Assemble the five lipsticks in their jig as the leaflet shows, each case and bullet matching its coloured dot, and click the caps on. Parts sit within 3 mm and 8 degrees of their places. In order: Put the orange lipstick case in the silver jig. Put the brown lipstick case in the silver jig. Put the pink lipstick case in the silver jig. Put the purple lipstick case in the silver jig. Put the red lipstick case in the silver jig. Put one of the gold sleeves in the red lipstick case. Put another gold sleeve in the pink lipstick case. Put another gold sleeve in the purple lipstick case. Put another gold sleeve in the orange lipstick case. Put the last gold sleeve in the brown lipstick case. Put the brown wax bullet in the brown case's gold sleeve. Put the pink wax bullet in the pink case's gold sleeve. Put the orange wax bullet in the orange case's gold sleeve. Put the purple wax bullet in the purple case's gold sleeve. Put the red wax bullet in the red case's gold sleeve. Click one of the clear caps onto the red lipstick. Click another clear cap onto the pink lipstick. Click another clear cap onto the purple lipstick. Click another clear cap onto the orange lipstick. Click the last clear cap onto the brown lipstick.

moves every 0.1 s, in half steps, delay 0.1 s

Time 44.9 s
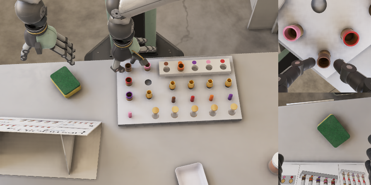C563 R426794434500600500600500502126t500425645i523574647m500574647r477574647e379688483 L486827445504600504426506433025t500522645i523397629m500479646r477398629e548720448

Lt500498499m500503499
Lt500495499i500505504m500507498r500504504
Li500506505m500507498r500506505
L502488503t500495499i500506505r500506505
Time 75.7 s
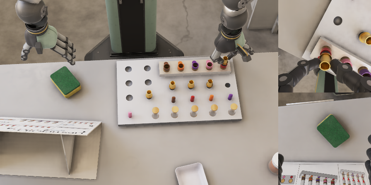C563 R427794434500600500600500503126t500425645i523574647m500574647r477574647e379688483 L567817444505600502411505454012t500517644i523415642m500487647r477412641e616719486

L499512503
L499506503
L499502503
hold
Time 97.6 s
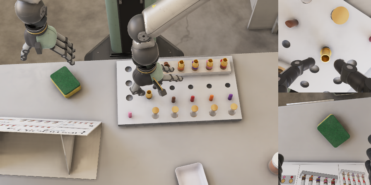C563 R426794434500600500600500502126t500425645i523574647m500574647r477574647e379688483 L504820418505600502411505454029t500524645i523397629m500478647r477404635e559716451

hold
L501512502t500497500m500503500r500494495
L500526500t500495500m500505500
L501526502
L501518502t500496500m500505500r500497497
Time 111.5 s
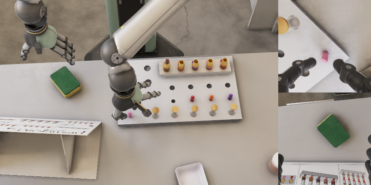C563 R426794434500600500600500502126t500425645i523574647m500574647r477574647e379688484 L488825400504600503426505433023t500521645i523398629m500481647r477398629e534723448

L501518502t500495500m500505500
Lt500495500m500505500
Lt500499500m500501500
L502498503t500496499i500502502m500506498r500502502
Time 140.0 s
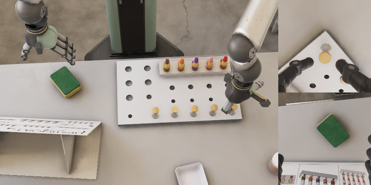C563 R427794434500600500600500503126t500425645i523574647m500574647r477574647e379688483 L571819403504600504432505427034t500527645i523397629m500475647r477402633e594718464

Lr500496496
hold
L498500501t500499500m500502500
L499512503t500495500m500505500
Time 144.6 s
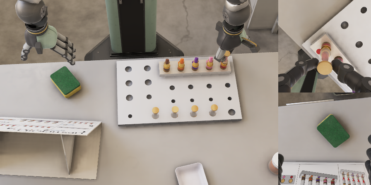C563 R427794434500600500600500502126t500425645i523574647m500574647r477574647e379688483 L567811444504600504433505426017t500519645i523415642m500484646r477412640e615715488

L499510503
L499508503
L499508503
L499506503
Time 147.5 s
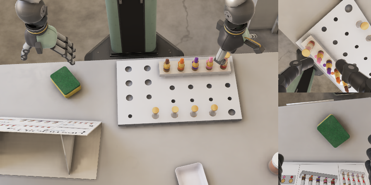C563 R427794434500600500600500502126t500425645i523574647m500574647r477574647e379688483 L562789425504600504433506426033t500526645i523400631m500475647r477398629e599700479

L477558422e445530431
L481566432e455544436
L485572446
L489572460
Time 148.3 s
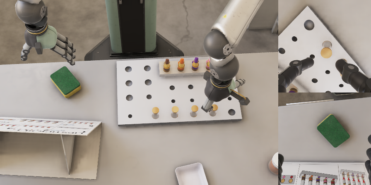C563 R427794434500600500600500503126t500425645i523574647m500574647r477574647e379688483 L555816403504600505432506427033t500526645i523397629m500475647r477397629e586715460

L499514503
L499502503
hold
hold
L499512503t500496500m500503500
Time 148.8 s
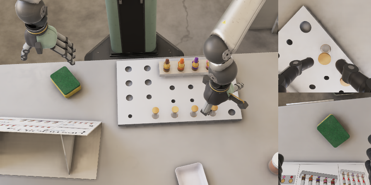C563 R427794434500600500600500502126t500425645i523574647m500574647r477574647e379688483 L555819402504600504432506427033t500526645i523397629m500475647r477397629e586716460

L500526504t500495500m500505500
L502528503t500495500e505530492
L501520502t500495500m500505500e506530494
Lt500495500m500505500
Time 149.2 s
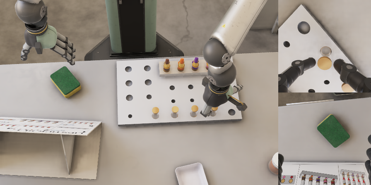C563 R427794434500600500600500503126t500425645i523574647m500574647r477574647e379688483 L555824402504600504432505427025t500522645i523397629m500480647r477397629e587721459

Lt500497499i500501502m500505499r500501501
Lt500499500i500500501m500501500r500501500
Lt500498499m500502499
L499488503t500495499i500502502m500507498r500502502
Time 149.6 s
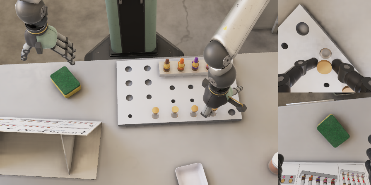C563 R427794434500600500600500503126t500425645i523574647m500574647r477574647e379688484 L555824403504600504432505427019t500520645i523397629m500483647r477398629e587721459

L500476504i500505505r500503502
L499460517i500506505m500507498r500503503
L500448533i500506505m500507498r500504503
L500440557i500506505r500506505e530458536
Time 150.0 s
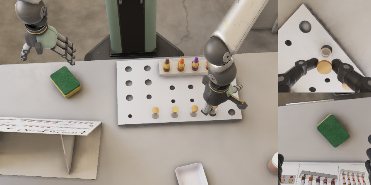C563 R427794434500600500600500503126t500425645i523574647m500574647r477574647e379688483 L555818405504600504432505427017t500519645i523403634m500483646r477403634e590717462

L500442575i500506504r500506504e538458545
L500446587i500503502e543468549
L498450591e544476551
L498458591t500495498i500503502r500503502e543482549
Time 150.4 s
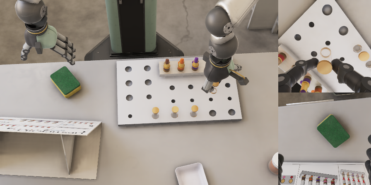C563 R427794434500600500600500502126t500425645i523574647m500574647r477574647e379688483 L555806421504600503432505427017t500519645i523408638m500484646r477410639e600709473

L496466588r500504502e535484544
L496476576e526484538
L497486563e519488530
L498498546i500502501r500502501
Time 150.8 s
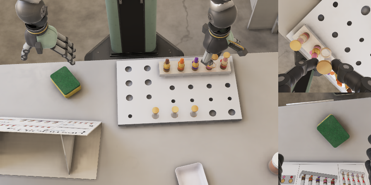C563 R427794434500600500600500502126t500425645i523574647m500574647r477574647e379688483 L555800438504600503432505427017t500518645i523411640m500483646r477414641e607706482

L499504529
L500506514
L500504507t500496499i500502501
hold
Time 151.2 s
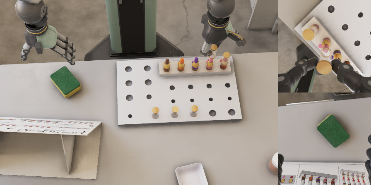C563 R427794434500600500600500502126t500425645i523574647m500574647r477574647e379688483 L555801443504600504432505427017t500518645i523413641m500483646r477415642e608707483

hold
L499502503
L499506503
L501514502
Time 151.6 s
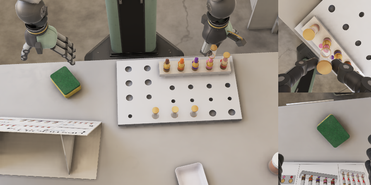C563 R427794434500600500600500503126t500425645i523574647m500574647r477574647e379688483 L555801444504600504432505427017t500518645i523414641m500483646r477415642e608707483

L501520502
L499520503
L499518503498500501500
L499514503
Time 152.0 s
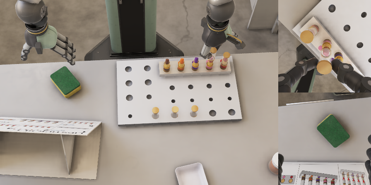C563 R427794434500600500600500503126t500425645i523574647m500574647r477574647e379688483 L555805443504600504432506427017t500518645i523414641m500483646r477415642e608709482

L499510503
L499508503
L499508503
L498510501
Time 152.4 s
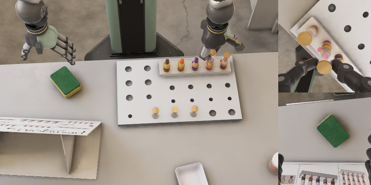C563 R427794434500600500600500503126t500425645i523574647m500574647r477574647e379688483 L555808444503600504432505427017t500518645i523414641m500483646r477415642e609711481

L498512501
L499512503
L499512503
L499512503
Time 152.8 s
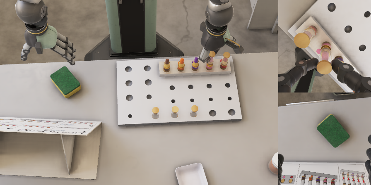C563 R427794434500600500600500502126t500425645i523574647m500574647r477574647e379688483 L555811443503600504432505427017t500518645i523414641m500483646r477415642e608712480

L498510501
L498508501
hold
L501504502
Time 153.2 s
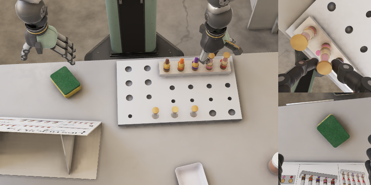C563 R427794434500600500600500503126t500425645i523574647m500574647r477574647e379688483 L555813443503600504432505427017t500518645i523414641m500484646r477415642e608713479

L501502502
L502498503
L500494504
L499490503
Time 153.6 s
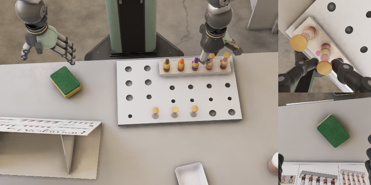C563 R427794434500600500600500503126t500425645i523574647m500574647r477574647e379688483 L555813444503600504432505427017t500518645i523414641m500484646r477415642e608713480

L499490503
L499492503
Le494492499
hold
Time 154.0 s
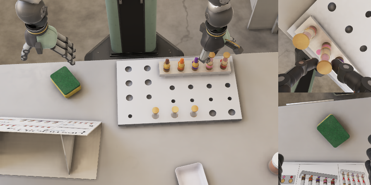C563 R427794434500600500600500503126t500425645i523574647m500574647r477574647e379688483 L555812444503600504432505427017t500518645i523414641m500484646r477415642e609713480

hold
L498504501t500497499i500501500m500505498
L501508502t500499500m500502500
L501506502t500501500i500499500m500499500
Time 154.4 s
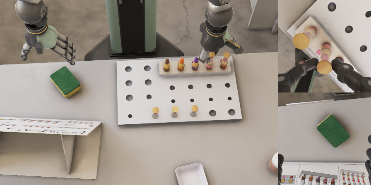C563 R427794434500600500600500503126t500425645i523574647m500574647r477574647e379688483 L555812444503600504432505427017t500519645i523415642m500483646r477415642e608712480

Li500499500
L499490503t500501500m500499500
L499478503t500501500m500499500
L500462500t500504500m500497500
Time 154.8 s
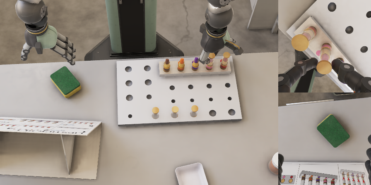C563 R427794434500600500600500503126t500425645i523574647m500574647r477574647e379688483 L555812444503600504432505427020t500520645i523414641m500482647r477415642e608711481

L499448498t500507500i500495497m500493500r500494497
L495432492t500506500i500489493m500494500r500489493
L488420481i500489492r500487491e474448507
L484420463i500491493r500489492e457434499
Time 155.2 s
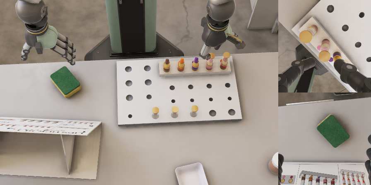C563 R427794434500600500600500503126t500425645i523574647m500574647r477574647e379688483 L554799442503600503432504427031t500525645i523407637m500476647r477408638e606704483

L479430445i500493494r500492494e447446484
L474458429i500494495r500495496
L471486417
L472516411r500499499
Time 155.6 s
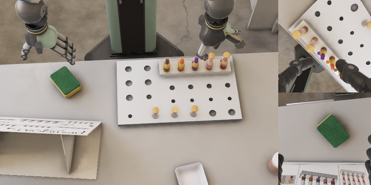C563 R427794434500600500600500502126t500425645i523574647m500574647r477574647e379688483 L549787429503600504432505427033t500526645i523399631m500475647r477398630e594697477

L473536413i500499499
L475556423
L477570434r500499499
L482576450r500498498
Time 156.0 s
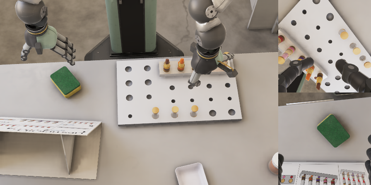C563 R427794434500600500600500503126t500425645i523574647m500574647r477574647e379688483 L543797410503600505432506427033t500526645i523398629m500475647r477399631e582703464

L487578464
L492570479
L496558490
L499542498
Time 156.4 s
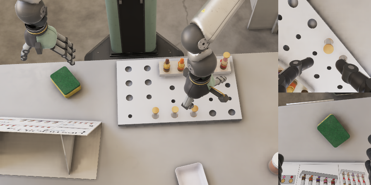C563 R427794434500600500600500502126t500425645i523574647m500574647r477574647e379688483 L540812402503600504432505427033t500526645i523398629m500475647r477399631e577712457

L500530500
L499516503
hold
hold
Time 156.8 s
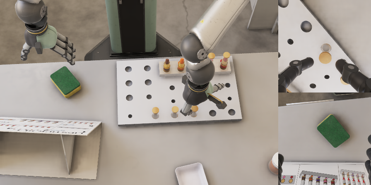C563 R427794434500600500600500502126t500425645i523574647m500574647r477574647e379688483 L540818402503600504432505427033t500526645i523398629m500475647r477399631e577715456

hold
L501512502t500496500m500504500r500498498
L502526499t500495500m500506500e495526489
L501530502t500495500e500534488
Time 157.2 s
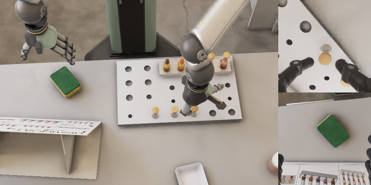C563 R427794434500600500600500502126t500425645i523574647m500574647r477574647e379688483 L540820402503600504432505427031t500525645i523398629m500477647r477399631e577716456

L501520502500498500500t500495500m500506500e502528492
L499510503t500499500m500502500e498518494
Lt500496499i500502502m500507498r500499499
Lt500498500i500499500m500502500r500498498
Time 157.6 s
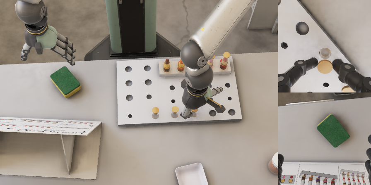C563 R427794434500600500600500503126t500425645i523574647m500574647r477574647e379688483 L539824402503600504433505426020t500521645i523398629m500483647r477400632e577721454

L501494502m500503499
L501486502t500495499i500502502m500506498r500499499
L502476503i500506505m500508497r500502502
L502462518t500495498i500507505r500504503
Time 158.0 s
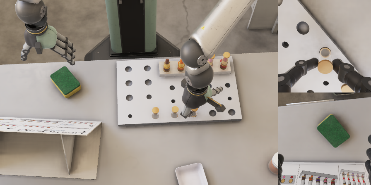C563 R427794434500600500600500502126t500425645i523574647m500574647r477574647e379688483 L540823402503600504433505426018t500520645i523399631m500484646r477401633e578720454

L501448535t500495498i500506505r500504503
L503442557i500506505r500504503e528456530
L506442577i500507505r500505503e536454539
L504446589i500503502r500505503e544462543
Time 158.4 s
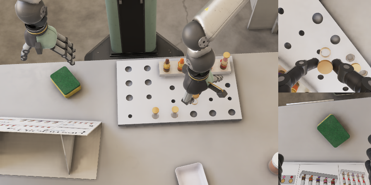C563 R427794434500600500600500503126t500425645i523574647m500574647r477574647e379688483 L540810413503600503433505426017t500519645i523407638m500484646r477407637e585711462

L505452594
L506458593i500501501r500505503
L507468586i500503502r500505503
L506476574i500502501r500505503
